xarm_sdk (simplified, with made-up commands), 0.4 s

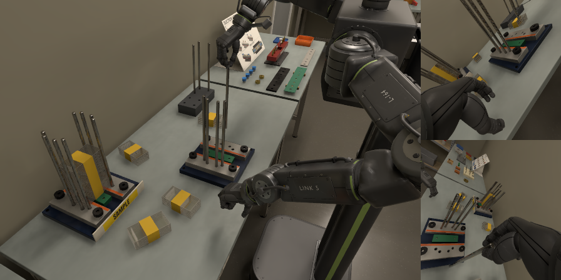R 420 56 325, -1 0 -100, 62 79 -1, 1, tips 13 30 105, 20 45 106, 6 43 105, -8 36 48, -18 35 44. L 248 400 73, 0 0 -100, -96 27 0, 43, tips 13 -11 104, 20 -67 105, 5 -67 105, -8 -34 55, -18 -33 50. Base. Camera 103 882 691, 33 -72 -61, -91 -42 1
right.set_servo_cartesian([420.2, 56.4, 325.0, -179.6, -0.1, 142.0])
right.set_gripper_position(9)
right.move_thumb(13.0, 30.3, 104.6)
right.move_index(20.3, 44.5, 105.9)
right.move_middle(5.7, 42.9, 105.1)
right.move_ring(-8.0, 35.6, 48.3)
right.move_little(-17.5, 34.6, 43.5)
left.set_servo_cartesian([247.6, 399.7, 73.1, -179.8, 0.0, -105.8])
left.set_gripper_position(449)
left.move_thumb(12.9, -11.5, 104.0)
left.move_index(20.3, -66.7, 105.4)
left.move_middle(5.4, -66.6, 105.5)
left.move_ring(-8.2, -33.9, 55.3)
left.move_little(-18.2, -33.1, 49.7)
base.move(0.0, 0.0, 0.0)

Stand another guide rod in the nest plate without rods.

right.set_servo_cartesian([377.6, 113.2, 316.5, -179.8, -0.2, 147.0])
right.set_gripper_position(2)
right.move_thumb(13.7, 37.7, 102.4)
right.move_index(19.1, 39.1, 104.5)
right.move_middle(5.5, 40.4, 103.7)
right.move_ring(-8.1, 34.8, 49.0)
right.move_little(-17.4, 34.7, 43.4)
left.set_servo_cartesian([247.6, 399.5, 73.1, -179.7, 0.0, -105.8])
left.set_gripper_position(447)
left.move_thumb(12.8, -11.5, 104.0)
left.move_little(-18.1, -33.0, 49.5)
base.move(0.1, 0.1, 0.0)
